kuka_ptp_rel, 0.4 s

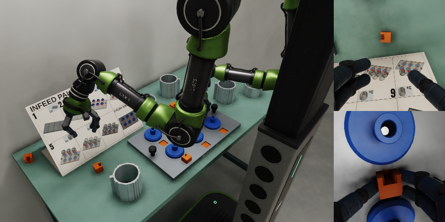R joints -21 -22 111 25 -79 111, 302 -118 41, -1 -23 -97, -4 -97 23, 26, tips 0 -21 145, 12 22 146, -12 22 146. L joints 20 1 117 -31 -91 -133, 442 412 206, 1 0 -100, 27 96 0, 49, tips 0 34 145, 12 -33 146, -12 -32 146. Torso joints 757. Base. Camera -265 731 864, 53 -57 -62, -73 -68 0

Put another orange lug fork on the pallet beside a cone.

R: PTP_REL {A1 -0.16, A2 -0.23, A3 1.58, A4 -0.14, A5 -1.16, A6 0.72}
R: GRIP(35.6)
R: SET_thumb({thumb_x 0.0, thumb_y -9.9, thumb_z 1.3})
R: SET_index({index_x 0.0, index_y 8.8, index_z 1.2})
R: SET_middle({middle_x 0.0, middle_y 8.8, middle_z 1.3})
L: PTP_REL {A1 10.64, A2 2.97, A3 -4.37, A4 9.45, A5 5.94, A6 -6.67}
